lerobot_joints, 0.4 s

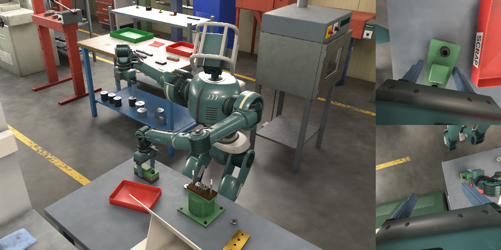R joints 149 72 -110 115 -57 115 -132, 308 -330 1164, 0 0 -100, 0 100 0, 110. L joints 84 -7 -101 77 86 -79 -4, 399 -117 839, 0 1 -100, 100 1 0, 72. Torso joints 366. Base. Camera 1287 913 1867, -66 -57 -50, -65 76 0
{"right_j1.pos": 148.7, "right_j2.pos": 71.7, "right_j3.pos": -109.5, "right_j4.pos": 115.1, "right_j5.pos": -57.0, "right_j6.pos": 114.9, "right_j7.pos": -132.2, "right_grip.pos": 100, "left_j1.pos": 83.8, "left_j2.pos": -6.7, "left_j3.pos": -100.5, "left_j4.pos": 77.4, "left_j5.pos": 86.0, "left_j6.pos": -79.4, "left_j7.pos": -4.3, "left_grip.pos": 65, "t1.pos": 366.1, "forward.pos": 0.0, "left.pos": 0.0, "turn_left.pos": 0.0}

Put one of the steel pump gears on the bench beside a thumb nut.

{"right_j1.pos": 148.5, "right_j2.pos": 71.9, "right_j3.pos": -109.7, "right_j4.pos": 115.6, "right_j5.pos": -57.2, "right_j6.pos": 114.5, "right_j7.pos": -132.2, "right_grip.pos": 100, "left_j1.pos": 91.0, "left_j2.pos": 2.3, "left_j3.pos": -95.6, "left_j4.pos": 88.6, "left_j5.pos": 90.9, "left_j6.pos": -84.7, "left_j7.pos": -3.0, "left_grip.pos": 44, "t1.pos": 369.4, "forward.pos": 0.1, "left.pos": 0.0, "turn_left.pos": 0.0}
